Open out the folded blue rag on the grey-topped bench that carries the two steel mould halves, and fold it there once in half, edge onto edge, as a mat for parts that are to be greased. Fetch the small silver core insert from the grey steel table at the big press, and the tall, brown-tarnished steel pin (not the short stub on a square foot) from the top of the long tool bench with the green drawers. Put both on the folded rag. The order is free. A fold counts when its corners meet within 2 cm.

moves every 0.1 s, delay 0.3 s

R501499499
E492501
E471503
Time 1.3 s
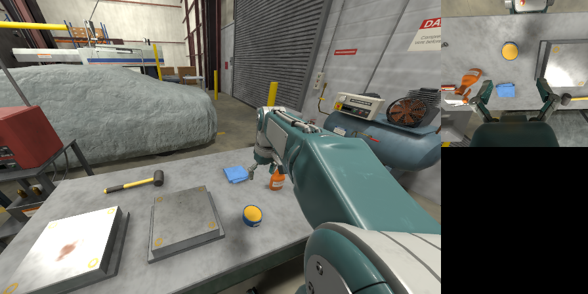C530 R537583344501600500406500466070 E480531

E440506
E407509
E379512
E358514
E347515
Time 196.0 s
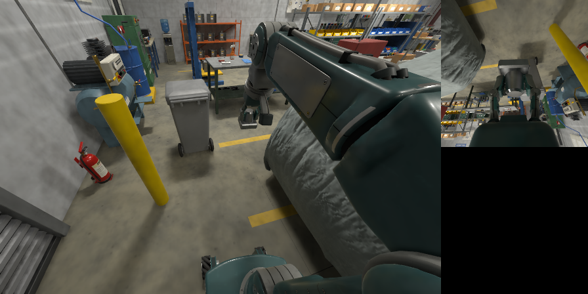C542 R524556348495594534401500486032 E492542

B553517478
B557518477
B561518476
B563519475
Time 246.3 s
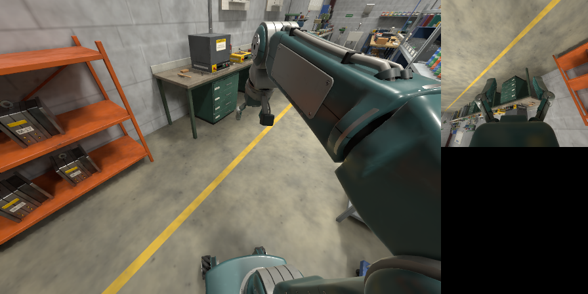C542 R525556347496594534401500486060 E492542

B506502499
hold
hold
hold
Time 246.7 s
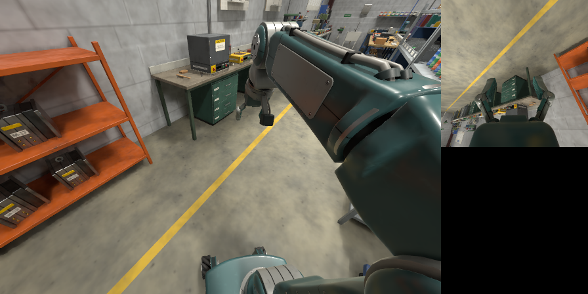C542 R525556347495594534401500486060 E492542

hold
hold
B504499499
B508498497
B513497495
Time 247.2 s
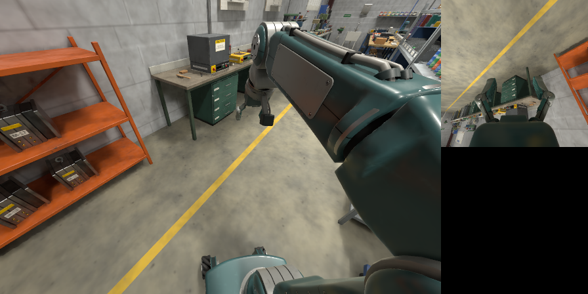C542 R525556347495594534401500486060 E492542

B518497493
B523496491
B527495490
B530493488
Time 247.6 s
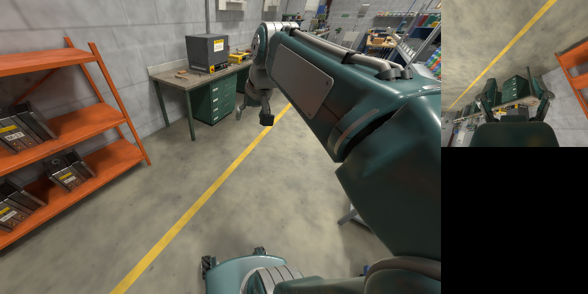C542 R525556347495594534401500486060 E492542

B534492487
B538492485
B543491483
B546490482
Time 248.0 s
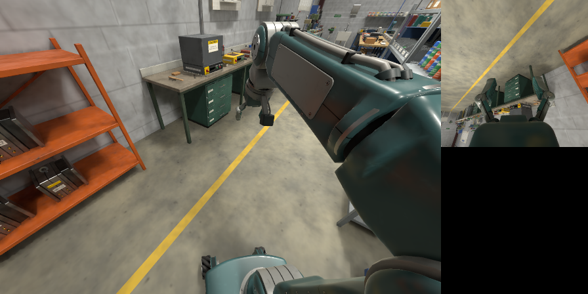C542 R525556347495594534401500486060 E492542

B550489481
B553489479
B556488478
B559487477
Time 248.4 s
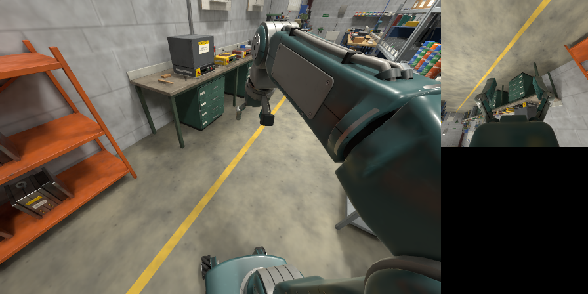C542 R525556347495594534401500486060 E492542

B562486476
B564485475
B566485474
B568485473
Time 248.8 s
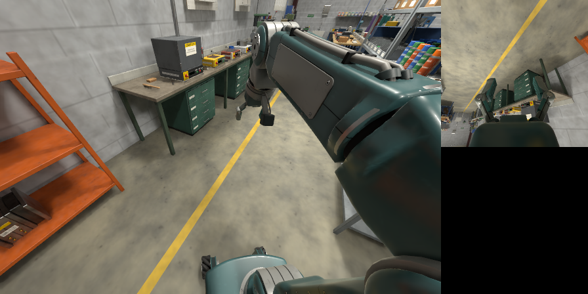C542 R525556347495594534401500486060 E492542

B571485473
B572484472
B573483472
B573483471
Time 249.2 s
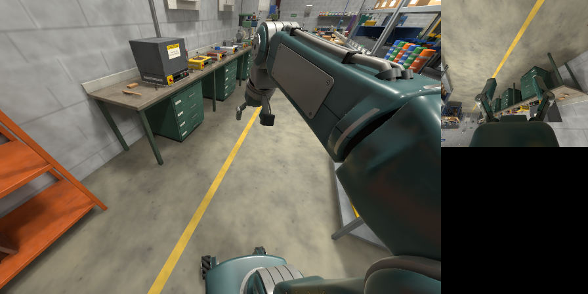C542 R525556347495594534401500486060 E492542

B574483471
B574483471
B574483471
B574484471
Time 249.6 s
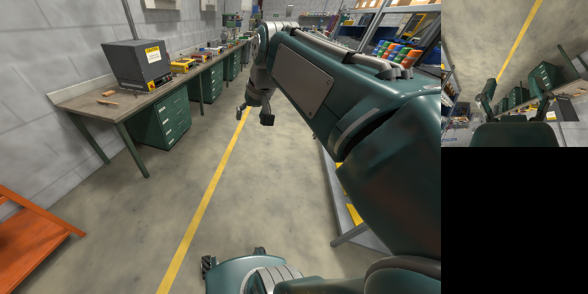C542 R525556347495594534401500486060 E492542

B575484471
B573483472
B572483472
B570484472
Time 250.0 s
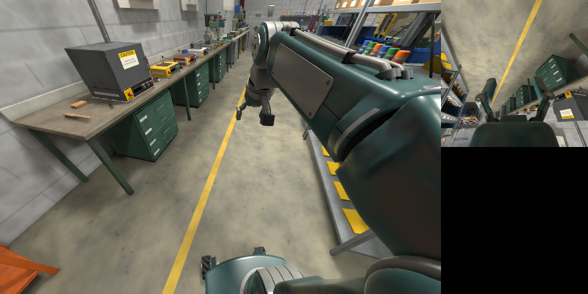C542 R525556347495594534401500486060 E492542

B569485473
B567485474
B566485474
B563486475
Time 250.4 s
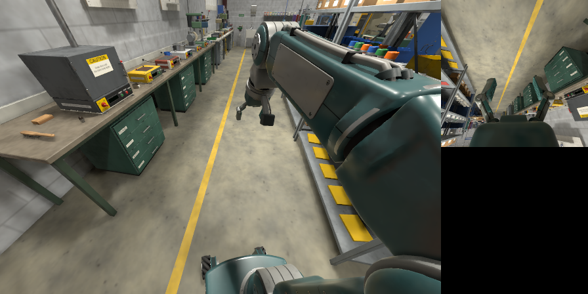C542 R525556347495594534401500486060 E492542

B560487477
B557488478
B554488479
B551489480
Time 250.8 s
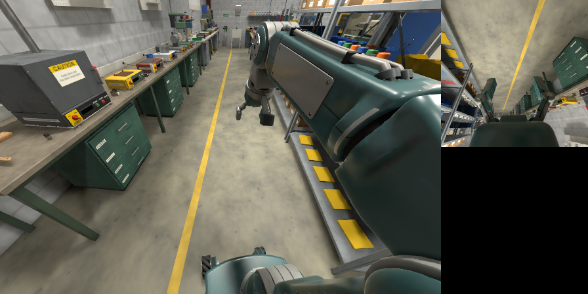C542 R525556347495594534401500486060 E492542

B548490481
B544490483
B540491484
B536492486
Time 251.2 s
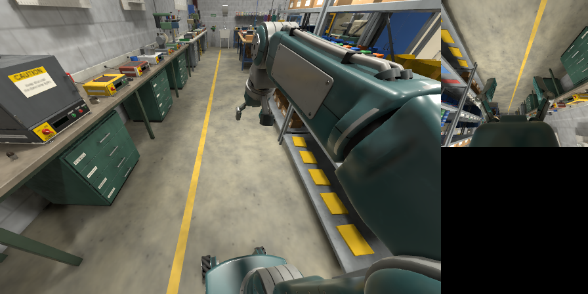C542 R525556347495594534401500486060 E492542

B532493488
B528494489
B523495490
B519496492
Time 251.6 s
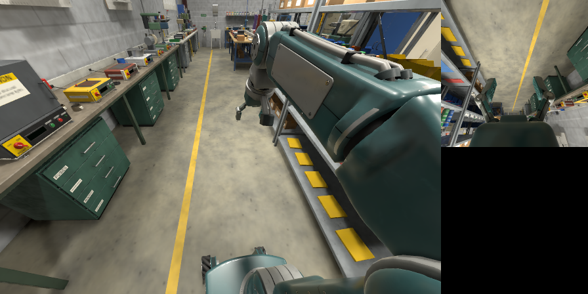C542 R525556347495594534401500486060 E492542

B515497495
B510498496
B506499498
hold
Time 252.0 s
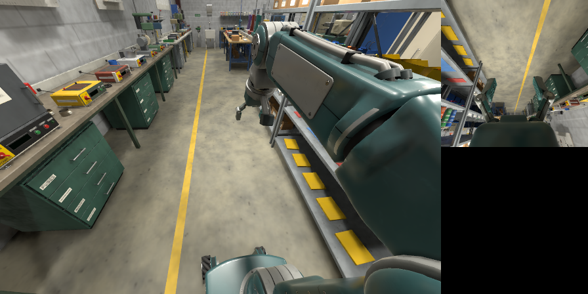C542 R525556347495594534401500486060 E492542

B503500500
B507501500
B512501500
B516500499
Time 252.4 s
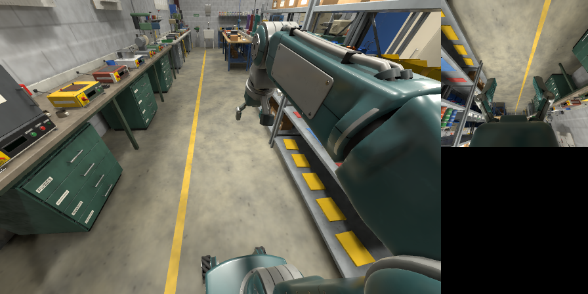C542 R525556347495594534401500486060 E492542

B520500499
B524500499
B528500499
B531500499
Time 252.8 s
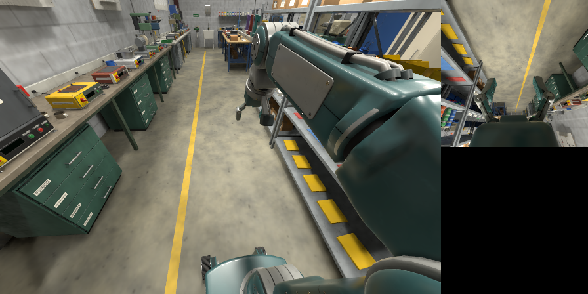C542 R525556347495594534401500486060 E492542

B535500499
B539500499
B543500498
B546500498
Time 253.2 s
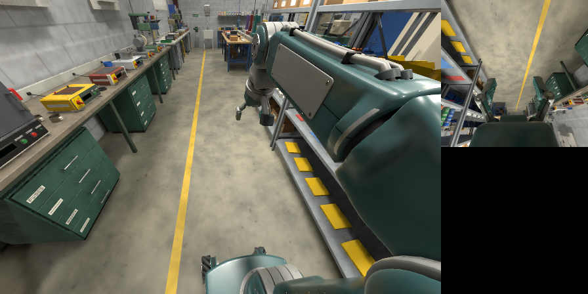C542 R525556347495594534401500486060 E492542

B549500498
B552500498
B555500498
B558500498
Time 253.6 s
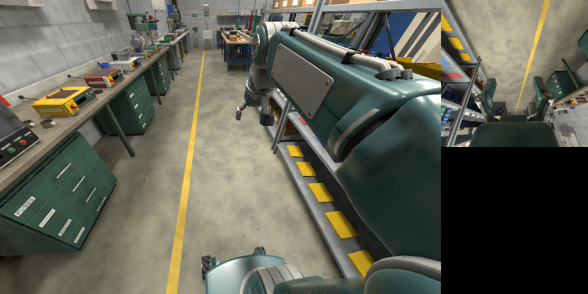C542 R525556347495594534401500486060 E492542

B561500498
B563500498
B565500498
B567501498
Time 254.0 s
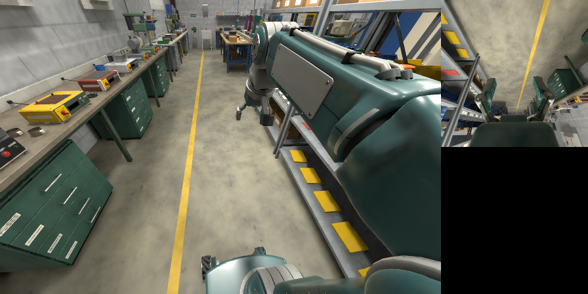C542 R525556347495594534401500486060 E492542

B569501498
B571500497
B573500497
B574500498
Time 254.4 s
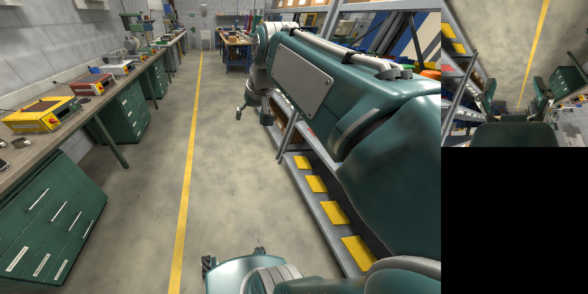C542 R525556347495594534401500486060 E492542

B575500498
B576500497
B577500497
B577500497
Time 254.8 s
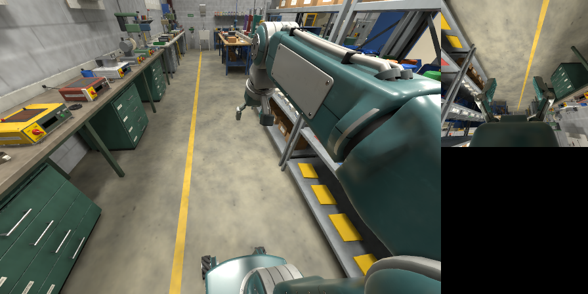C542 R525556347495594534401500486060 E492542

B577500497
B577500497
B576500498
B576500498
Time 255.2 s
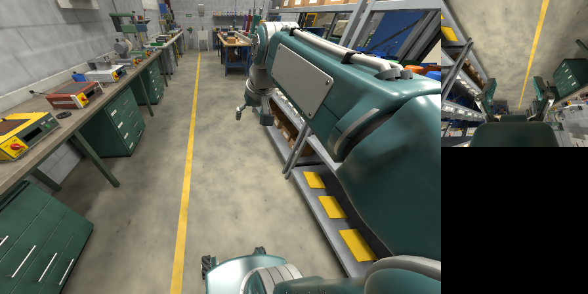C542 R525556347495594534401500486060 E492542

B576500497
B575500497
B574500497
B572500498
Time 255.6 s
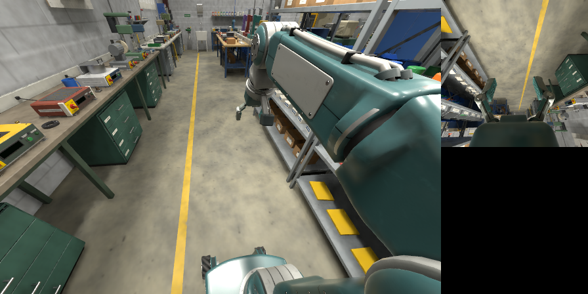C542 R525556347495594534401500486060 E492542

B570500498
B568500498
B566501497
B565501497
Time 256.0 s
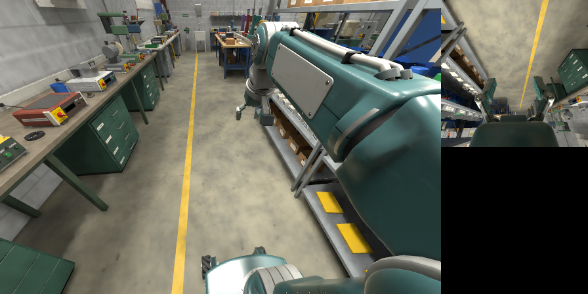C542 R525556347495594534401500486060 E492542

B563500498
B560500498
B557500498
B554500498
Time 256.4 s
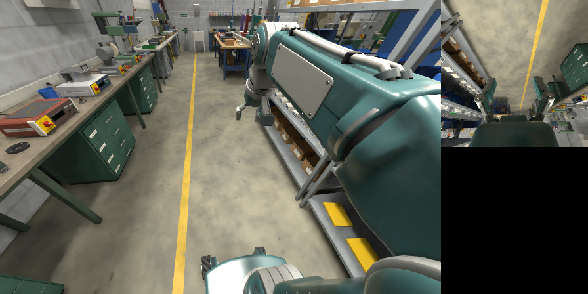C542 R525556347495594534401500486060 E492542

B551500498
B548500498
B545500499
B541500499
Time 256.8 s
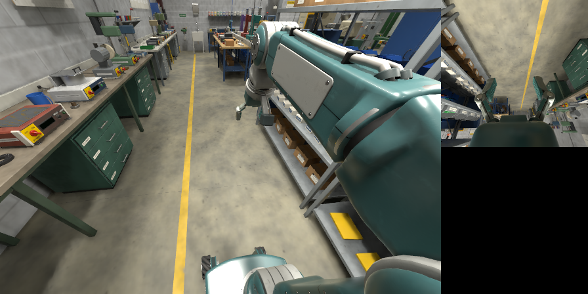C542 R525556347495594534401500486060 E492542

B538500499
B534500499
B531500499
B526500499
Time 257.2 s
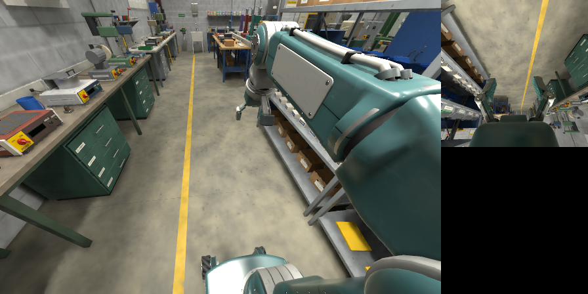C542 R525556347495594534401500486060 E492542

B522500499
B518500499
B515500499
B511500500
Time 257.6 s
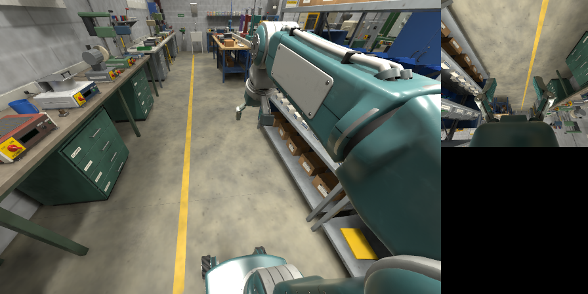C542 R525556347495594534401500486060 E492542

B506500500
B502500500
B503500500
B508500501
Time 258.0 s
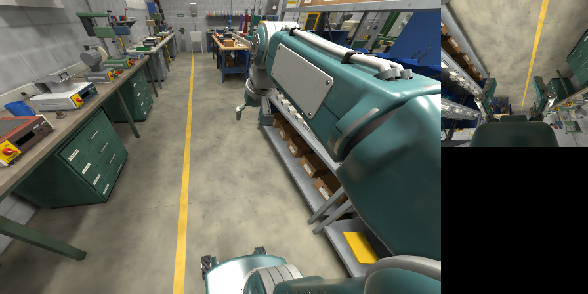C542 R525556347495594534401500486060 E492542

B513500501
B518499502
B523498502
B529498503
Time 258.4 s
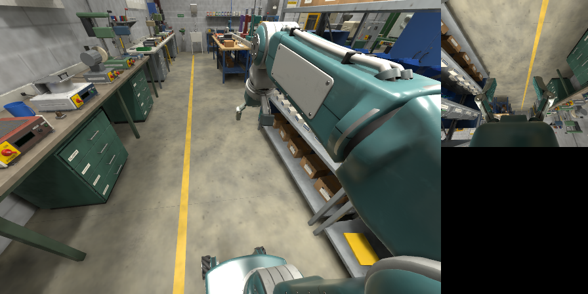C542 R525556347495594534401500486060 E492542

B534498503
B538498503
B542498504
B546498504
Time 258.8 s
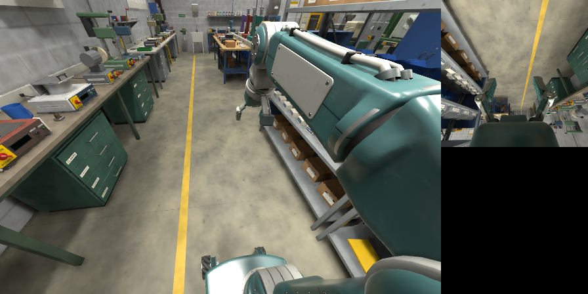C542 R525556347495594534401500486060 E492542

B551497505
B554497505
B558497505
B561497506
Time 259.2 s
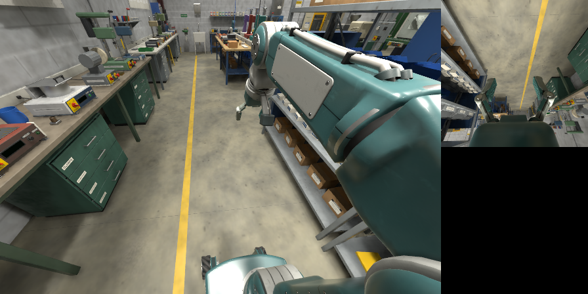C542 R525556347495594534401500486060 E492542

B564497506
B567497506
B569496506
B571496507
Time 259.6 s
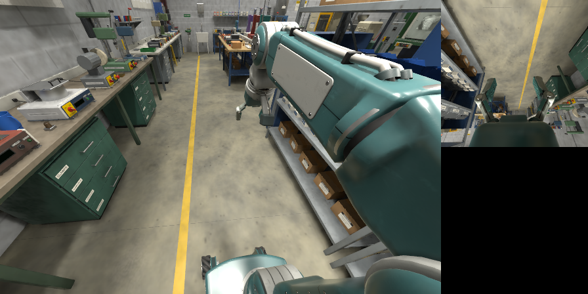C542 R525556347495594534401500486060 E492542

B573496507
B574496507
B575496507
B575496507
